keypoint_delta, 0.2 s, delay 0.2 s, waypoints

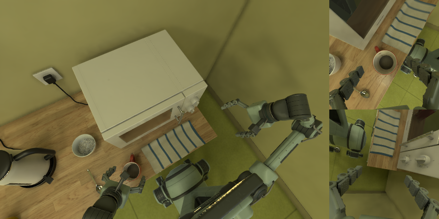R 298 617 187, -39 91 10, -48 -29 83, 116. L -125 701 -21, 13 89 43, 96 0 -29, 116. Camera 824, 3 93 36, 100 -4 0

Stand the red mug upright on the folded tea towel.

R500501499 L500546499499499501500498503
